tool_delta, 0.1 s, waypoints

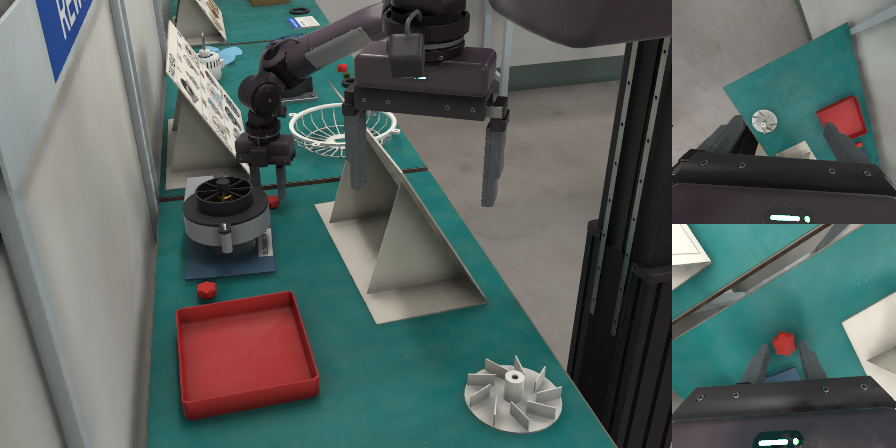R -163 696 1338, 1 100 0, 97 -1 -22, 40. L 66 306 597, 0 100 0, -94 0 34, 110. Base. Camera 1514, -2 50 86, 100 4 0

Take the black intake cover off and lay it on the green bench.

R498501475500500551500 L500499500500500500500 B500500500
